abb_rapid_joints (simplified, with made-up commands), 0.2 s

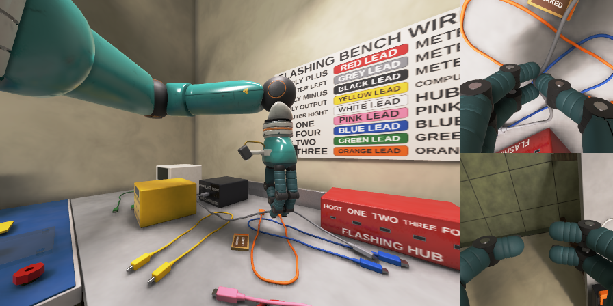R joints 99 129 -74 108 112 -90 -80, 328 -538 183, 0 0 -100, 9 100 0, 20, tips 0 -19 129, 12 18 130, -12 18 130. L joints 100 77 -70 117 -85 86 120, 454 224 73, 0 0 -100, 55 83 0, 0, tips 0 8 146, 12 -5 147, -12 -4 147. Torso joints 407. Base. Head 46 0. Camera 162 64 188, 70 72 0, 72 -70 0
T_ROB_R: MoveAbsJ [98.8,128.6,-73.6,108.2,111.6,-90.5,-80.0], v10, fine, tool0;
T_ROB_R: g_MoveTo 20.3;
T_ROB_R: Set_thumb [0.0,-19.1,129.5];
T_ROB_R: Set_index [11.5,18.3,130.4];
T_ROB_R: Set_middle [-11.5,18.3,130.4];
T_ROB_L: MoveAbsJ [99.7,76.9,-70.1,117.1,-84.9,86.5,119.7], v10, fine, tool0;
T_ROB_L: g_MoveTo 0.0;
T_ROB_L: Set_thumb [0.0,7.6,146.1];
T_ROB_L: Set_index [11.5,-5.0,147.0];
T_ROB_L: Set_middle [-11.5,-3.9,146.9];
Set_torso [407.0];
Set_base [0.0,0.0,0.0];
Set_head [45.9,0.0];

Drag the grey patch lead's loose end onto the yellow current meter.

T_ROB_R: g_MoveTo 20.2;
T_ROB_R: Set_thumb [0.0,-18.9,129.4];
T_ROB_R: Set_index [11.5,18.4,130.3];
T_ROB_R: Set_middle [-11.5,18.4,130.3];
T_ROB_L: MoveAbsJ [102.4,74.8,-68.9,114.6,-82.8,89.5,119.9], v150, fine, tool0;
T_ROB_L: Set_thumb [0.0,-7.7,138.2];
T_ROB_L: Set_index [11.5,6.9,141.1];
T_ROB_L: Set_middle [-11.5,7.6,141.1];
Set_base [0.1,-0.1,0.0];
